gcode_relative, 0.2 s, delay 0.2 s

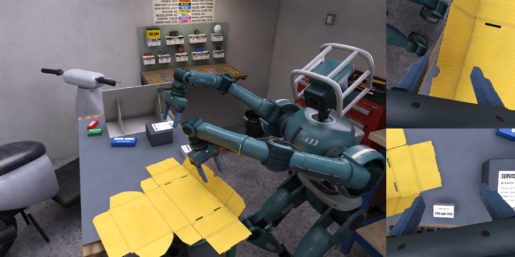R 537 -348 1035, 33 8 -94, 23 -97 0, 84. L 460 -47 942, -30 24 -92, 94 26 -24, 66. Base. Camera 822 690 1596, -31 -82 -49, -94 35 1

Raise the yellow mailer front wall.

T2 G91 G1 X0.4 Y0.5 Z2.9 A0.3 B-0.5 C0.0 S65.5
